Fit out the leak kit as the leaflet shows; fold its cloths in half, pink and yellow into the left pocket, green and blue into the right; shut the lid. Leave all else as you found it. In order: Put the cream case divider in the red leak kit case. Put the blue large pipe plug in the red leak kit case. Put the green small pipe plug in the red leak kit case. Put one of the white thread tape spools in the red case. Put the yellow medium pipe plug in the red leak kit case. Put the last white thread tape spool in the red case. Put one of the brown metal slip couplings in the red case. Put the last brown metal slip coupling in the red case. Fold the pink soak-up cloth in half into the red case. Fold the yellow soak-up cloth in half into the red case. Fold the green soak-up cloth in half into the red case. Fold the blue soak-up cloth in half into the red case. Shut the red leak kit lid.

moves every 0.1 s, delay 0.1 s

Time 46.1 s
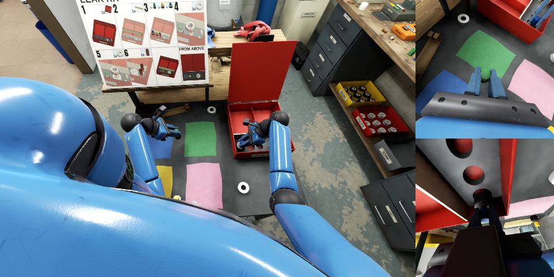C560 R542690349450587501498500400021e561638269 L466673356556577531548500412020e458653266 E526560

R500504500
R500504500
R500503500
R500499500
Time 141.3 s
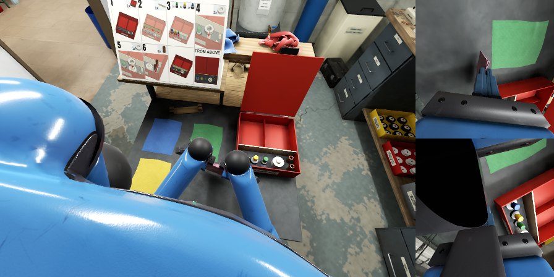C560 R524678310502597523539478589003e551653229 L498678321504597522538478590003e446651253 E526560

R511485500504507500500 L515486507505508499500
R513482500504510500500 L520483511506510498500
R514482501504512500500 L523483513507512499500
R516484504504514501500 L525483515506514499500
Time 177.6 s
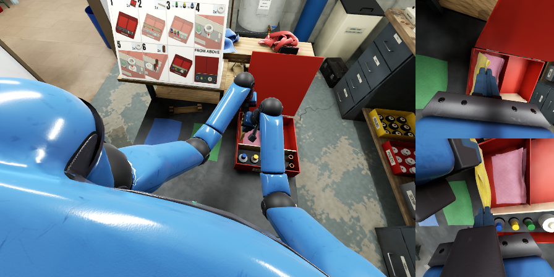C561 R545672358483595525597521485003e555640267 L549672385524595518596478485003e490635311 E526560

R499518500 L498518500
R499517500 L499516500501500501500
R500514500 L501514500501500501500
R503510499 L504510500501500501500
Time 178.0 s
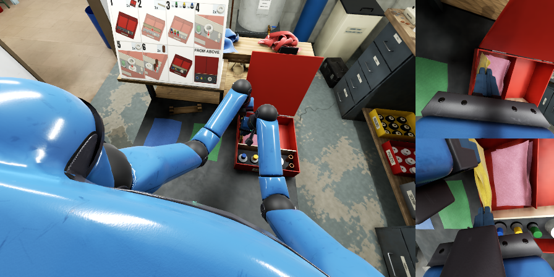C560 R544680358483595525597521485003e554641265 L548680386523595519597480485003e489636310 E526560

R508507498500500501500 L508506499501500501500
R512504498 L512503497501500502500
R514503498500500502500 L514502497501500502500
R514503497501500503500 L514503497501500502500
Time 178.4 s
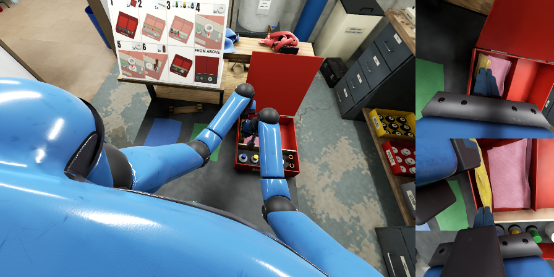C560 R547684358482595525596522485003e556642264 L552683385521596520597482485003e491635310 E526560

R515504497501500503500 L514504497501500502500
R515504497501500503500 L514504497501500503500
R515505498501501503500 L514506498501500503500
R514507498501501502500 L514507498502500503500
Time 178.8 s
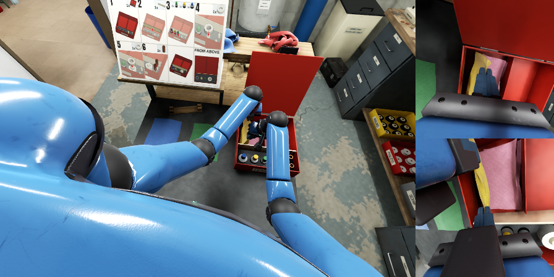C560 R553686356478594526595526486003e559642262 L558685384517596522598486485003e496633311 E526560

R513509498501500502500 L513509498502500502500
R512510498501500503500 L512510498501500502500
R511511498501500503500 L511512498501500503500
R511511498501500502500 L510513498
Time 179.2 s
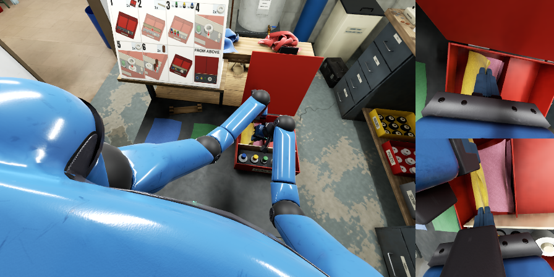C560 R559689356474593528594530486003e562643261 L564689383514596523598490485003e501629312 E526560

R510512498 L509513499501500502500
R509513498 L509513499501500502500
R508513498 L508512499
R508512498 L507512499500500501500
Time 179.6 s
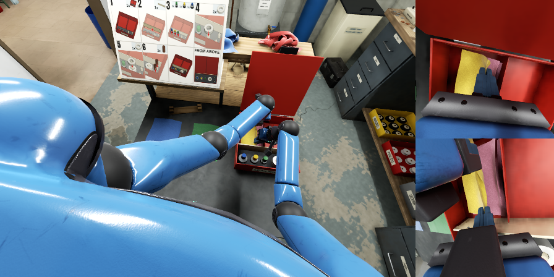C560 R564695355473592529594532486003e563643260 L568695383510596525599494485003e506624313 E526560

R507511499 L506511499
R506510499499500499500 L506509499
R503505499
R501501499500500499500 L501501500
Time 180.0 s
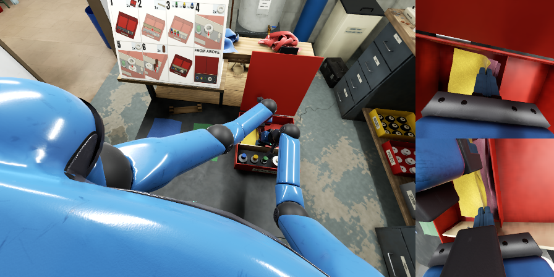C560 R567700355473592528594532486003e565643260 L571700382509596525599494485003e510619316 E526560

hold
hold
R499500500500500500515 L500499499500500500514
R499499500500500500512 L501498499500501500512
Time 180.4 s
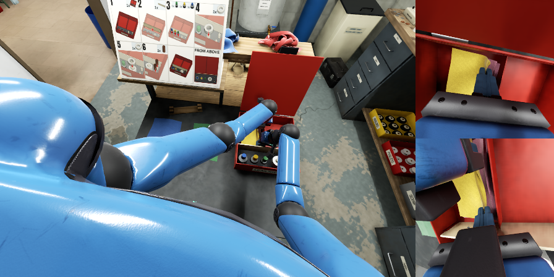C560 R567700354474592528594531486003e565643260 L571701382509596525599494485003e511618316 E526560

R502496499 L503495499500501499500
R504492499499500498500 L504491499500500498500
R504484498499500496500 L504483499499500495500
R502475497499500494500 L503475499497500492500
